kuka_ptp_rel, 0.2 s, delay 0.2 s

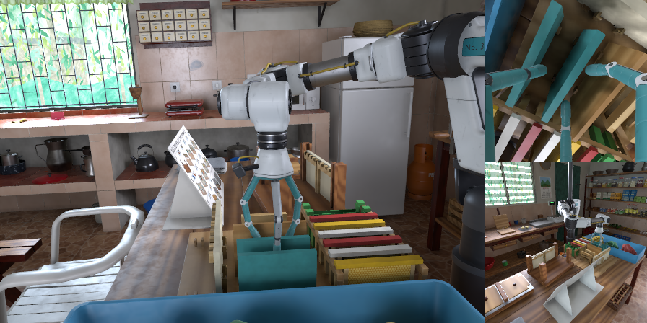R joints 76 46 -85 112 -102 89 -15, 426 -124 133, 0 0 -100, -18 -98 0, 62, tips 0 -38 199, 33 19 199, -32 18 200. Torso joints 421. Base. Camera 634 544 496, -21 -94 -26, -97 22 -4

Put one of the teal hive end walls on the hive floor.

GRIP(32.7)
SET_thumb({thumb_x 0.0, thumb_y 6.5, thumb_z 2.0})
SET_index({index_x -9.0, index_y -5.0, index_z 1.0})
SET_middle({middle_x 9.5, middle_y -5.3, middle_z 0.0})
